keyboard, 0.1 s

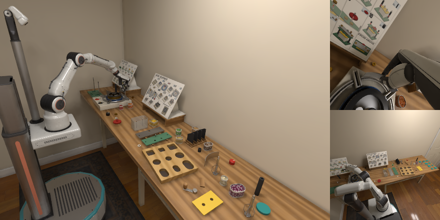R -391 618 1837, 2 100 0, 86 -2 51, 0, tips 22 57 176, 24 75 178, 9 64 90, -14 61 79, -31 59 72. Base. Camera 748, 2 41 91, 100 -5 0

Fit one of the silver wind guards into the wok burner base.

> f1
